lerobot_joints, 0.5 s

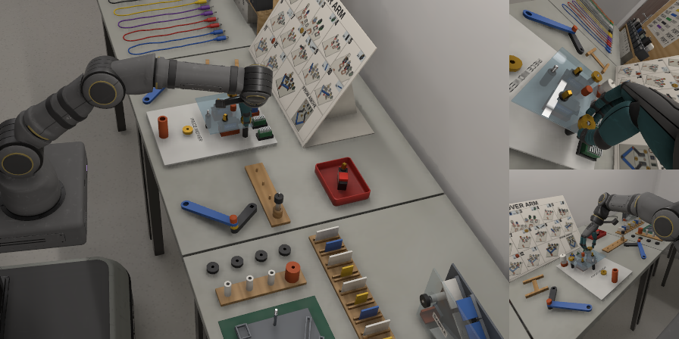R joints -1 44 -11 53 45 86 -95, 574 66 65, 0 0 -100, 10 99 0, 19, tips 13 22 104, 18 54 105, 4 52 105. Torso joints 346. Camera 353 -1159 1134, 14 69 -71, 99 -16 4
{"j1.pos": -0.9, "j2.pos": 43.9, "j3.pos": -11.0, "j4.pos": 52.8, "j5.pos": 44.9, "j6.pos": 86.3, "j7.pos": -95.5, "grip.pos": 23, "thumb_x.pos": 12.9, "thumb_y.pos": 21.7, "thumb_z.pos": 104.0, "index_x.pos": 17.7, "index_y.pos": 54.3, "index_z.pos": 104.9, "middle_x.pos": 3.8, "middle_y.pos": 52.1, "middle_z.pos": 104.9, "t1.pos": 346.0}

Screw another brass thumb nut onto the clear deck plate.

{"j1.pos": -4.0, "j2.pos": 35.4, "j3.pos": -13.5, "j4.pos": 66.9, "j5.pos": 45.9, "j6.pos": 73.1, "j7.pos": -86.9, "grip.pos": 4, "thumb_x.pos": 13.9, "thumb_y.pos": 32.2, "thumb_z.pos": 101.2, "index_x.pos": 17.7, "index_y.pos": 46.7, "index_z.pos": 102.7, "middle_x.pos": 4.1, "middle_y.pos": 47.4, "middle_z.pos": 103.1, "t1.pos": 345.9}
